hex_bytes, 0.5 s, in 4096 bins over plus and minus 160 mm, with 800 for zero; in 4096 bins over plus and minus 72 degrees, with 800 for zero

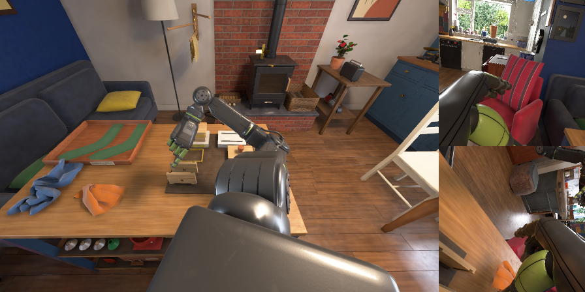R -155 426 415, -53 84 5, -8 1 -100, 72, tips 15 -12 123, 16 105 124, 6 43 74, -9 40 67, -21 39 60. L -514 304 -143, -54 56 63, 84 37 39, 96, tips 15 12 123, 21 -106 124, 4 -106 125, -13 -107 122, -28 -104 102. Base. Head -71 43. Camera 642, 0 68 73, 100 0 0

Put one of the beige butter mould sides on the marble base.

85E8177D67E28257E8407800800800800800800800800800800800800800800800800800800800800800000800800800800800800800800800800800800800800800800800800800800
